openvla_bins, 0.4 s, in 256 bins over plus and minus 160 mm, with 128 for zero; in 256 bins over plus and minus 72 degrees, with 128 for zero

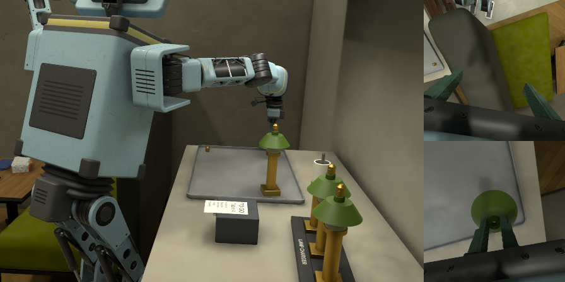R 250 -22 1786, -4 96 28, 13 -27 95, 21. L -381 -353 1766, -4 96 28, -84 -18 51, 110. Base. Camera 1382, 4 -96 -28

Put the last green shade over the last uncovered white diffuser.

136 73 93 127 144 133 36 128 128 128 128 128 128 255 128 128 128
